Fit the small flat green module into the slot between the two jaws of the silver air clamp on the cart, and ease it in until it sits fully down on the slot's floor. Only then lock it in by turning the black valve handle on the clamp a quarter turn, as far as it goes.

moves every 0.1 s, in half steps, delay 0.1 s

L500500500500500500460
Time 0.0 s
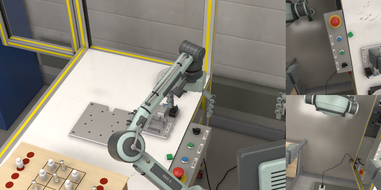C543 R603745490499600501407499537116e665724445 L527770530500600500408500538116e479739466

L498504501500500500460
L497510502500498500460
L496520505500496500500
L494530509500494500460
L489540512500490500460
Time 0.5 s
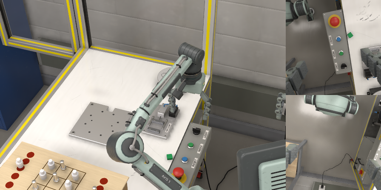C543 R603745490499600501407499537116e665724445 L527774531500600500407500536090e478740466

L486550515500488500460
L483560514500486500460
L480570517500484500500
L475576517500482500500
L475580517500482500500
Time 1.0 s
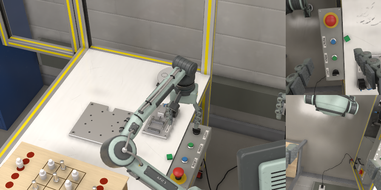C543 R603745490499600501407499537116e665724445 L522790535500600500403500523074e473747468

L477582519500482500500
L479580522501482502500
L479574522501482502500e487524506
L479570519500482500500e489522505
L481564515500484500500e489522505
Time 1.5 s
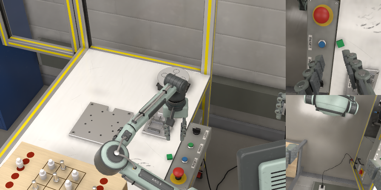C543 R603745490499600501407499537116e665724445 L515812541500600500400500506036e467757470

L485558513500486500500
L488550511503488500500
L491542511503490500500
L492530510500494500500
L495518506500496500500
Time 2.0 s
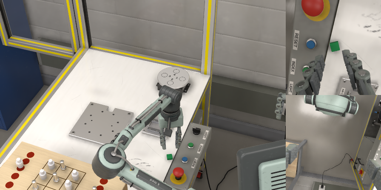C543 R603745490499600501407499537116e665724445 L511827544500600500400500494036e465762472

L497508502
L499502498
hold
L500500500
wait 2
L500502500
L500508497
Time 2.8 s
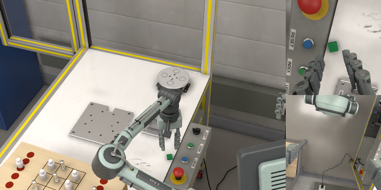C543 R603745490499600501407499537116e665724445 L511829545500600500400500493036e465763473

L499512496
L499516496498500501500
L500518497
L500520497
L499522496
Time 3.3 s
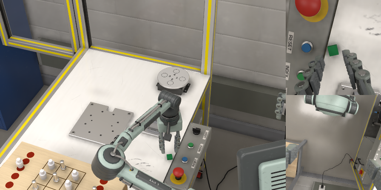C543 R603745490499600501407499537116e665724445 L511832544500600499400500493036e464764473

L499522496
L500520497
L499518498
L499516498
L500512500
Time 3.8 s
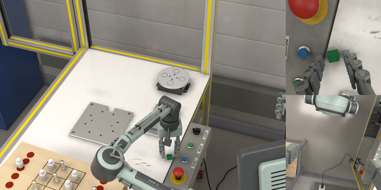C543 R603745490499600501407499537116e665724445 L511838543500600499400500493036e464766473

L498508501
hold
hold
L501500502500498500494
L502500499
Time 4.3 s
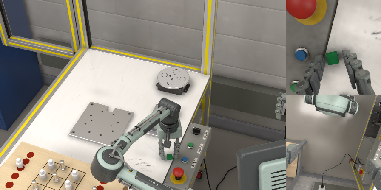C543 R603745490499600501407499537116e665724445 L510840543500600499400500493036e463767473

hold
hold
L500500500500502500490
hold
L502502499500500500500
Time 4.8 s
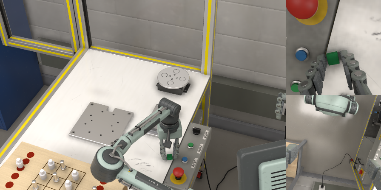C543 R603745490499600501407499537116e665724445 L511840543500600499400500492025e463767473

L502502499500500500492
L500500500
hold
L500500500500500500493
hold
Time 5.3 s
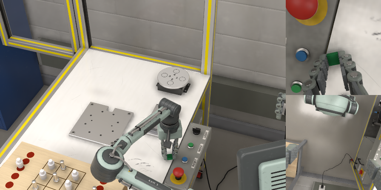C543 R603745490499600501407499537116e665724445 L511840543500600499400500493020e463767473

hold
L500496500
L501494502
L501488502
L498482501
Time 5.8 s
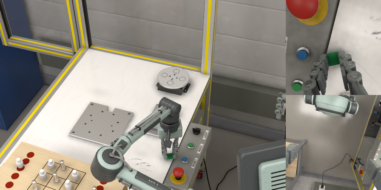C543 R603745490499600501407499537116e665724445 L511839543500600499400500493019e463767473

L497478507
L498476511500502500500e505490504
L494474516500508500500
L492470523500514500500
L489474532500514500500
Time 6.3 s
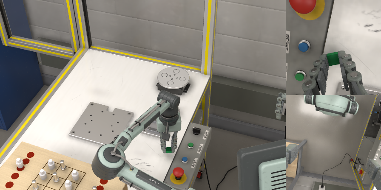C543 R603745490499600501407499537116e665724445 L510832546500600499400500497019e464765474

L486476539500516500500
L483482546500516500500
L482486551501516502500
L481492557503518500500
L481496557502518499500
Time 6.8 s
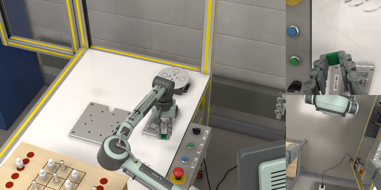C543 R603745490500600501407499537116e665724445 L506827558499600498401500513019e468764481

L481500557502518499500
L482502554503518500500
L482506547503516500500
L483510541503516500500
L487514534503516500500
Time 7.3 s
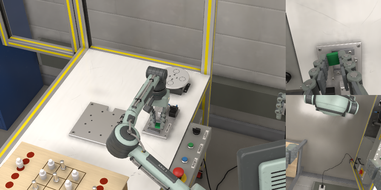C543 R603745490500600501407499537116e665724445 L500828574500600499405500531019e476762493

L491516526501514502500
L494516519500508500500
L498514514502504499500
L500512507
L500510503
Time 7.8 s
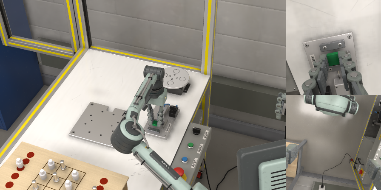C543 R603745490499600501407499537116e665724445 L499832579500600499408500538019e478763496

L498508501
L498506501
hold
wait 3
L500502500
L500506500
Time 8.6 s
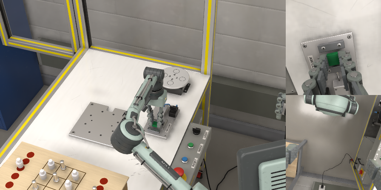C543 R603745490499600501407499537116e665724445 L499833579500600500407500538019e478763497

L500510500
L499510498
L499508498
L500508500
L500508500
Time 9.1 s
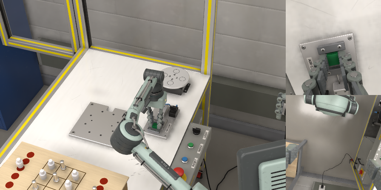C543 R603745490499600501407499537116e665724445 L498836579500600500407500538019e478764497

L500508500
L500506500
L500504500
hold
L500502500
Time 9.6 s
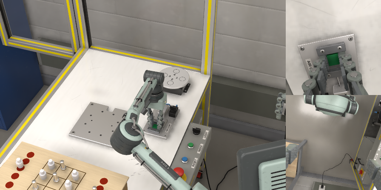C543 R603745490499600501407499537116e665724445 L499837579500600500407500538019e477765497

L500504500
hold
hold
hold
L500500500
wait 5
L498500501500500500514
L498500501500500500505
hold
hold
hold
